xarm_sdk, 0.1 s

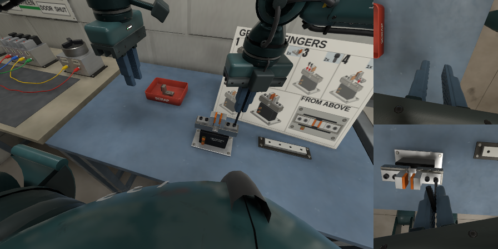R 401 -26 1029, 0 0 -100, 30 -96 0, 5. L 369 237 1081, 0 0 -100, -100 1 0, 20. Base. Head 17 50. Camera 103 23 1281, 62 19 -76, 29 -96 0
right.set_servo_cartesian([400.7, -26.3, 1029.4, -180.0, -0.1, 17.2])
right.set_gripper_position(35)
left.set_servo_cartesian([369.0, 237.0, 1081.1, -179.8, 0.1, -90.4])
left.set_gripper_position(152)
base.move(0.0, 0.0, 0.0)
head.move(17.0, 49.9)

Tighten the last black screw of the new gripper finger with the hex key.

right.set_servo_cartesian([400.1, -25.1, 1029.5, -180.0, -0.1, 46.2])
right.set_gripper_position(0)
left.set_servo_cartesian([369.0, 236.9, 1081.1, -179.8, 0.1, -90.3])
